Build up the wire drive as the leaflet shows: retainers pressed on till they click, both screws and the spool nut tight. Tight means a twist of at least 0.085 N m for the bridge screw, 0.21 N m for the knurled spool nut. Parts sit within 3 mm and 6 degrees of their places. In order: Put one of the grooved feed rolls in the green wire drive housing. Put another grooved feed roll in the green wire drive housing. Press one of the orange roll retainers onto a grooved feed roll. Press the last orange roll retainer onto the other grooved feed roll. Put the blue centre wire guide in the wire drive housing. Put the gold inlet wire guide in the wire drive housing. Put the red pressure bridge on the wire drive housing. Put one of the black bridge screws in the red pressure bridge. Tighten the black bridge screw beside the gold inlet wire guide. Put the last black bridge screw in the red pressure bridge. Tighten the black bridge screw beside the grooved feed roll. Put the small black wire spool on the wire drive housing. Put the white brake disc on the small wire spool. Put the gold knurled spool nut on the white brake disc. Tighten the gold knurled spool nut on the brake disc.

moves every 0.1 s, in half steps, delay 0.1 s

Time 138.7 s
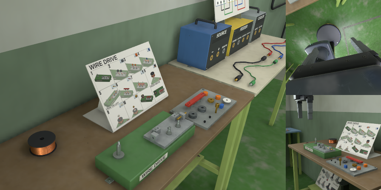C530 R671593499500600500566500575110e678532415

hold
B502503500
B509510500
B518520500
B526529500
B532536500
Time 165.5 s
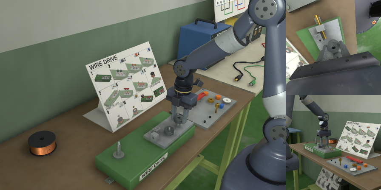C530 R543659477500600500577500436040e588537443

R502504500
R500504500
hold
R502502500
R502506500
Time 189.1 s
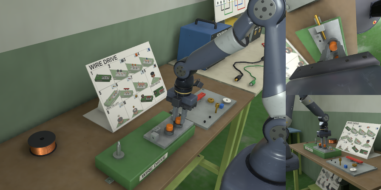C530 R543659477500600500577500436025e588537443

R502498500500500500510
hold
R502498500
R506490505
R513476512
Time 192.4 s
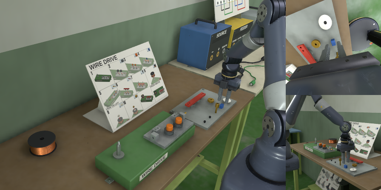C530 R605669535500600500577500436026e611549477

R500530498500506500500
R500534500
R500526500
R500516498
hold
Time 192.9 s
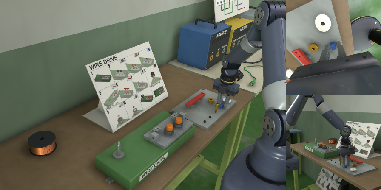C530 R605676535500600500575500434026e611553481

hold
R500498500500500498474
hold
hold
hold
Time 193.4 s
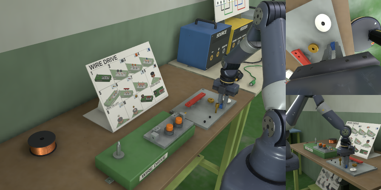C530 R605676535501600500575500434013e610553481

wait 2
R500484498
R500466498
R500452498
R498444496
R482436482
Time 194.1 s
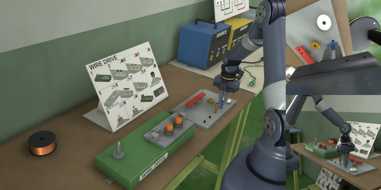C530 R605668535501600500575500434013e611548475

R461430467
R443438453500498500500
R432446444500496502500
R425454437
R423460433
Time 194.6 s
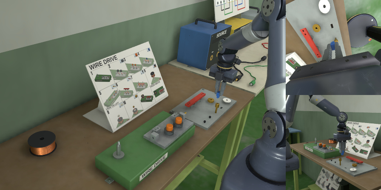C530 R592652524500600501576500435013e606539458

R421468431
R421476433
R419478432
R419480432
R419484430
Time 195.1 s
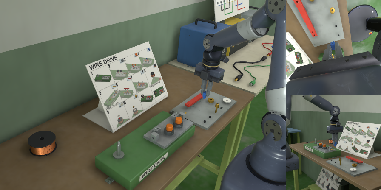C530 R571644505500600501576500435013e602535444

R417488430
R417492430
R417496430
R417500430
R419504432
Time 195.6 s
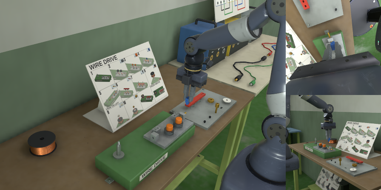C530 R548642486500600501576500435013e597534438

R430512442
R445522453
R469536476
R491546495
R500548500
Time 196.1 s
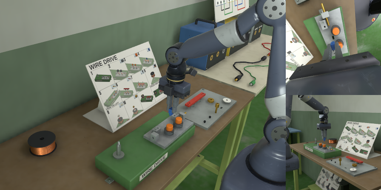C530 R534648474500600500576500435013e589536439

R502540500
R502522500500498500500
hold
R502500500500500500500
hold
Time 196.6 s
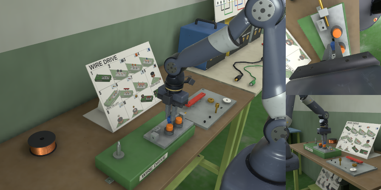C530 R534655474500600500576500436013e586538441

hold
R502504500
R502508500
R502510500
R502510500
R502510500
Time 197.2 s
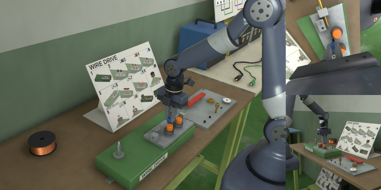C530 R534657474500600500576500436013e584539442

R502510500
R502510500
R500510500
R500508500
hold
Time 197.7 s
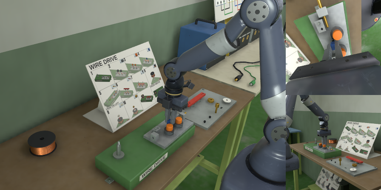C530 R534660474500600500576500436013e583540443

R502502500
R502504500
R502504500
R502504500
R502506500
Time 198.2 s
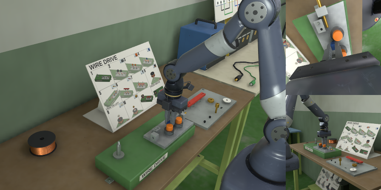C530 R534661474500600500576500436013e582540443

R502510498
R502510500
R500508500
hold
hold
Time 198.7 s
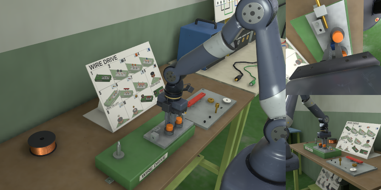C530 R534663474500600500576500436013e581541444

R502500500500500500514
R502500500500500500507
hold
hold
R502486498
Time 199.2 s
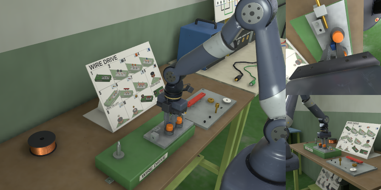C530 R534663474500600500576500436020e581541444

R502462498
R502436498
R500420500
R513426510493500505500
R535452528484500514500
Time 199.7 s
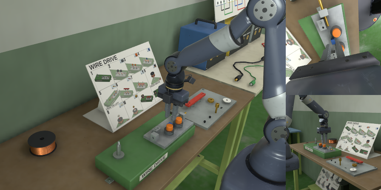C530 R534649474500600500577500436020e591536439

R555476547478502520512
R566488554473500521500
R570494554473500523500
R570498552473500523500
R572502553473500523500
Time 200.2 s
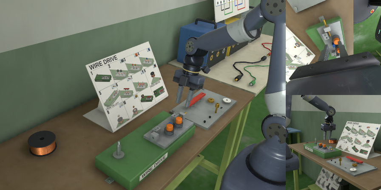C530 R550644487481595477576500435032e600536447

R570506552473500523500
R570510554473500523500
R570512552473500523500
R570514552473498523500
R568514554473498523500
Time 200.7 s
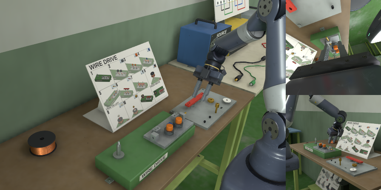C530 R569646502461580454576500435032e607545469

R566518552473500523500
R567522550473500523500
R567530550473500523500
R565538550476500519500
R554538540484500512500
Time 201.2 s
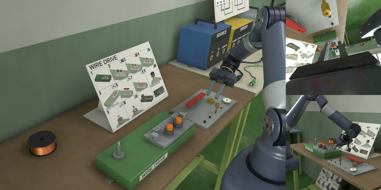C530 R587652517446556437576500435032e619565493

R535534526493500505500
R519524512
hold
hold
hold
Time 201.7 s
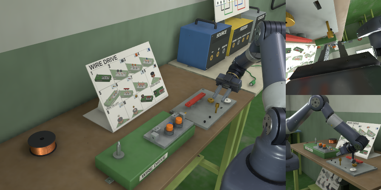C530 R594659522444550434576500435032e622573498

R500516498
R500534496
R500538498
R500532498
R500518498
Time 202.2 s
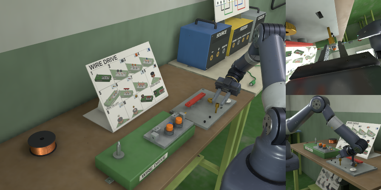C530 R594665522444550434576500435032e622577501

hold
hold
R500498498500500500468
hold
hold
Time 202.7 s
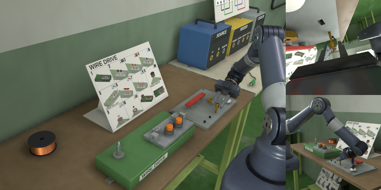C530 R594667522444550434576500435026e622578501

hold
hold
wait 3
R500480500
R496460498
R482444482504500498500
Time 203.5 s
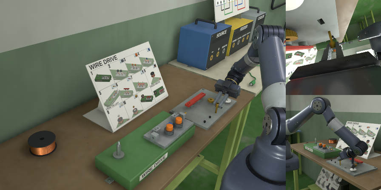C530 R594664522444550434576500435017e622575500

R466438466509500495500
R453446456516500486500
R443458449523500478500
R440468443527500477500
R440474441527500477500
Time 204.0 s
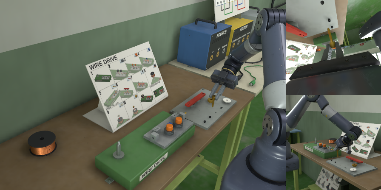C530 R583651511451565442576500435017e612553481

R440480443527500477500
R438484443527500477500
R436488442527500477500
R438490445527500477500
R438492445527500479500
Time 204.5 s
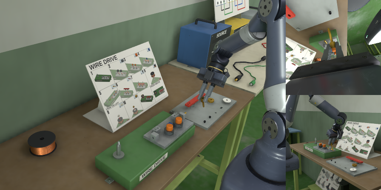C530 R566647496468587462576500435016e603538456

R438494443527500479500
R438496443527500477500
R438498445527500477500
R438500445527500479500
R438498445527500479500
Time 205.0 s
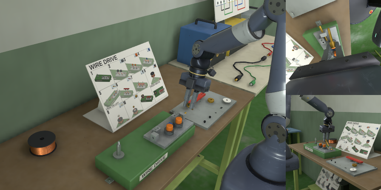C530 R549646480488598486576500436016e599534439

R440498445527502477500
R440498445525502477500
R440500445525500479500
R438502445527500479500
R438504443527502477500
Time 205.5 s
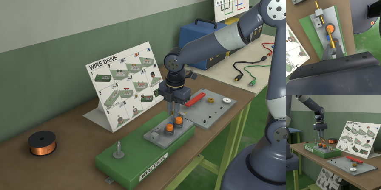C530 R532646465509599512577500436016e586536432

R438504443527502477500
R438506443527500477500
R436508442525500479500
R436512442518500484500
R438520443511500491500
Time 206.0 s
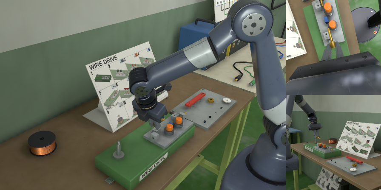C530 R514648448529589535576500435016e563547423

R456530459504500496500
R476538477
R494544495
R502548502
R506544505
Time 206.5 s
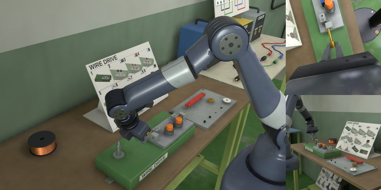C530 R506658441532587538576500435017e553555420

R507538505
R506520503
hold
hold
R502498500
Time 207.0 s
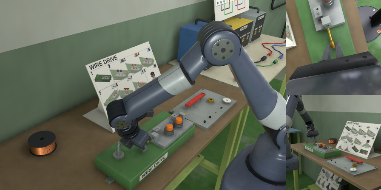C530 R507665441532587538576500435016e551557420

hold
hold
R504498502
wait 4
R504498502
R506496503500502500500
R506496503
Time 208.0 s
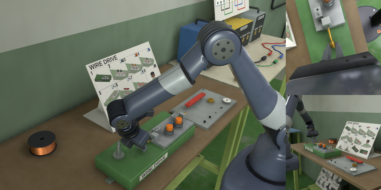C530 R507665442532587538576500435016e552557421

R506498505
R507500507
R509498509
R509498509
R509498509
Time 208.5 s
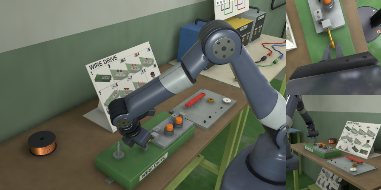C530 R509664443532587538576500435016e552556422

R509498509
R509498509
R509498507
R511498507
R511500509
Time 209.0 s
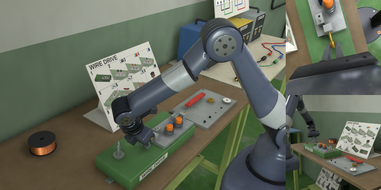C530 R510664446532587538576500435017e553555423

R509500509
R509498509
R509498509
R509498509
R509498509
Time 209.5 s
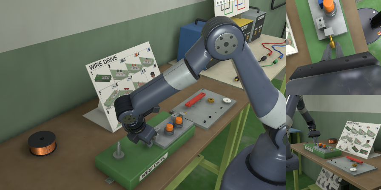C530 R512665448532587538576500435017e554555424

R509498509
R509498509
R509498509
R511498509
R511498509
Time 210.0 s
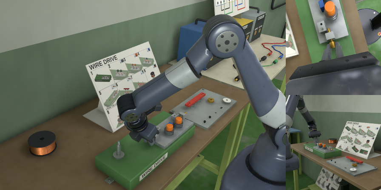C530 R514665450532587538576500435017e555554425

R507498507
hold
R504500502
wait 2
R504498500500500500515
R504498500500500500511
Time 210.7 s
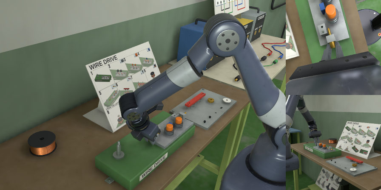C530 R515665451532587538576500435017e556553425

hold
R502500500
R502496500
R502474500
R506450505498500502500
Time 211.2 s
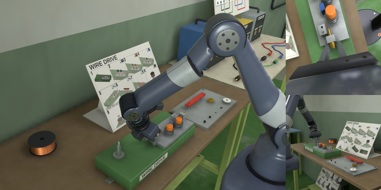C530 R515664452532587538576500435027e557552425

R521446529495500506500
R538454555493500507511
R550466574491500507500
R555476583489500509500
R558482587489500509500
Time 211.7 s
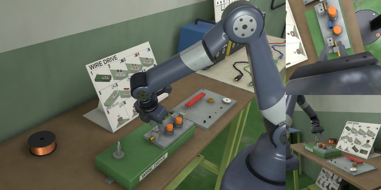C530 R523652464528590532576500435038e571543433

R560486587489500509500
R559490585489500509500
R557492585491500511500
R559496585491500511500
R559500585491500509500
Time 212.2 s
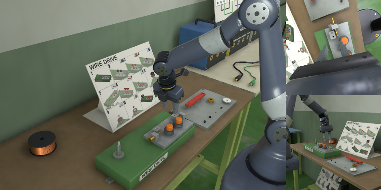C530 R538649488519596522576500435038e584539442

R558502587489500509500
R556504587489500509500
R556508587491500509500
R558512587491500509500
R559514585491500509500
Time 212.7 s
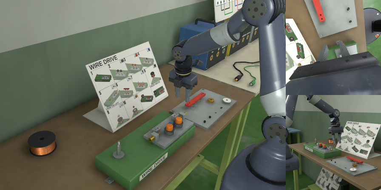C530 R554651512510599512576500435038e590541455

R559518585491498509500
R557524583489498509500
R557530581489500509500
R553540579493500507500
R548546572495500506500
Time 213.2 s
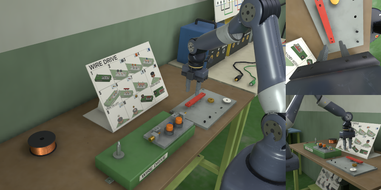C530 R569658535502600501576500435038e595550473

R534546550
R519538526
R507520509
hold
hold
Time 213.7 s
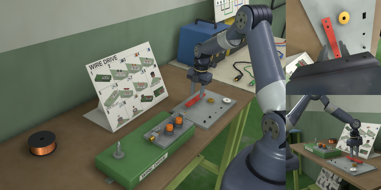C530 R575667545500600500576500435038e596556482

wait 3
R500498498
hold
R500498498
hold
R500498498
hold
R500506498
R500520498
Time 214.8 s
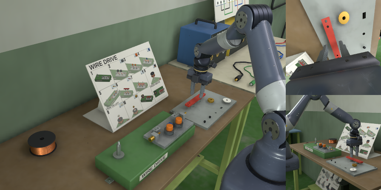C530 R575667544500600500576500435038e596556482

R500526498
R500526498
R500518498
hold
hold
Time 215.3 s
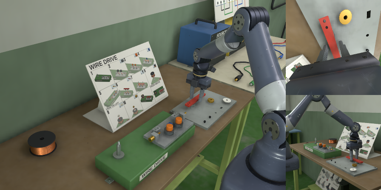C530 R574673544500600500576500435038e595559484

R502498498500500500462
hold
hold
hold
hold
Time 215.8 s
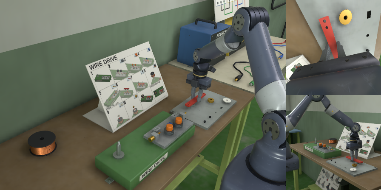C530 R575673544500600500576500435024e595559484

hold
R497480494
R490460483
R476444461
R463440439
R454442428
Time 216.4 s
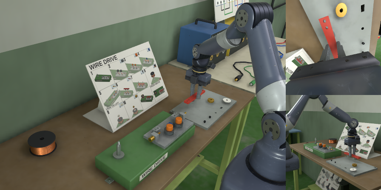C530 R570663536500600500576500435024e594551475

R451450422
R451458420
R449462418
R447468417
R447472417
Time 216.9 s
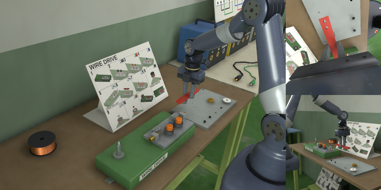C530 R556652515500600500576500435024e592542458

R447476417
R447478417
R445482415
R445484415
R445490415
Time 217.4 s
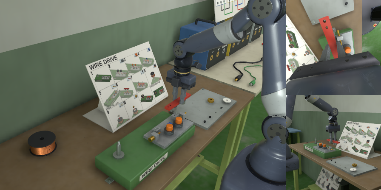C530 R541647492500600500576500435024e590538445

R447496419
R457506435
R471518456
R486528478
R497530494
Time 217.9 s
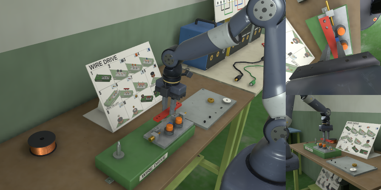C530 R531651476500600500576500435024e586538441

R502520500
hold
hold
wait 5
R502500502
R502504502
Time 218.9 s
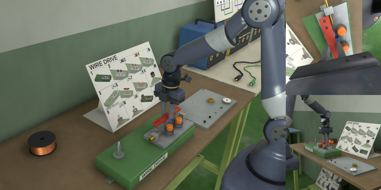C530 R531654477500600500576500435024e584539442

R502508500500498500500
R502510498
R502508500
R502506500
hold
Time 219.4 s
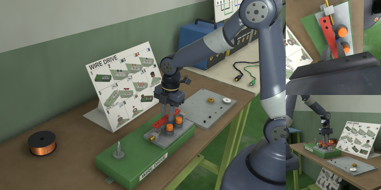C530 R531656477500600500577500436024e583540443

R502502498
R502502500
R502502500
R502502500
R502504500
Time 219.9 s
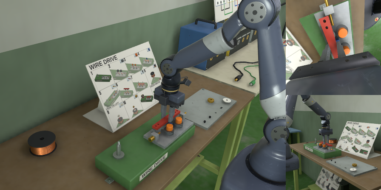C530 R531658477500600500577500436024e582540444

R502504500
R502506500
R502506500
hold
R502500500
